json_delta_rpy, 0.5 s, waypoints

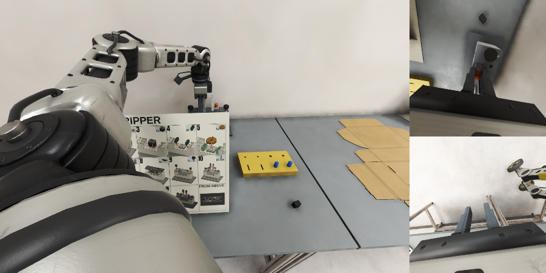R 460 -421 233, 0 0 -100, -88 48 0, 28. L 452 558 131, 0 0 -100, 58 82 0, 13. Base. Head 52 41. Camera 92 66 503, 46 59 -66, 79 -61 0

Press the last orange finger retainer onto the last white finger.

{"right": {"position": {"x": -0.1, "y": 0.3, "z": -0.3}}, "left": {"position": {"x": -2.1, "y": 1.6, "z": -0.7}, "rotation": {"roll": 0.0, "pitch": 0.1, "yaw": 0.0}, "grip": 0.11}, "head": {"pan": -0.1, "tilt": 0.0}}
